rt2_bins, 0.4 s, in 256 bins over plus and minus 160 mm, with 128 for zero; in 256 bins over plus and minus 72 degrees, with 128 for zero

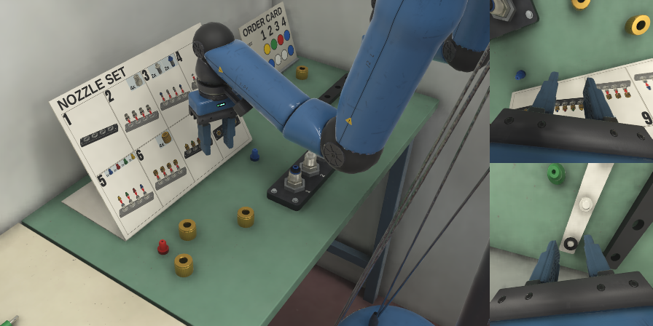R 364 -431 33, -1 0 -100, 87 50 -1, 40. L 466 144 123, 0 0 -100, 47 88 0, 40. Base. Camera -109 891 812, 44 -65 -62, -82 -57 1

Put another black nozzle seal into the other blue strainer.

0 128 128 125 128 128 128 213 128 128 128 128 128 128 146 128 128 128
